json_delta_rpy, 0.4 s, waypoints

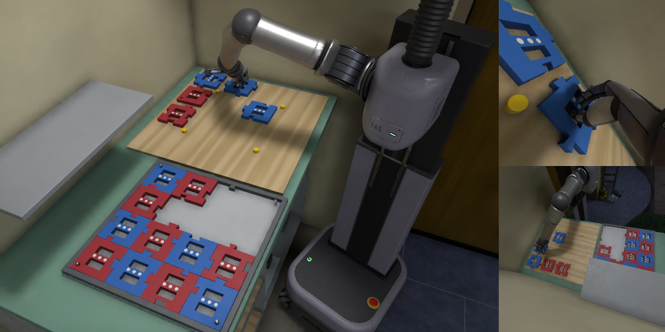R -46 -622 846, -14 2 -99, -92 -37 12, 17, tips 12 31 104, 18 61 105, 4 61 105, -8 34 54. Base. Camera 926 250 1655, -55 -47 -69, -65 76 0

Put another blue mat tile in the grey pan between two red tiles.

{"arm": {"position": {"x": -0.6, "y": -0.1, "z": -1.6}, "rotation": {"roll": 0.1, "pitch": 0.0, "yaw": -0.1}, "grip": 0.00, "thumb": {"thumb_x": 4.1, "thumb_y": 12.3, "thumb_z": -4.1}, "index": {"index_x": 0.0, "index_y": -6.0, "index_z": 0.0}, "middle": {"middle_x": 0.0, "middle_y": -8.0, "middle_z": 0.0}, "ring": {"ring_x": 0.0, "ring_y": 0.0, "ring_z": -0.5}}, "base": {"forward": 0.2, "left": 0.0, "turn_left": 0.0}}
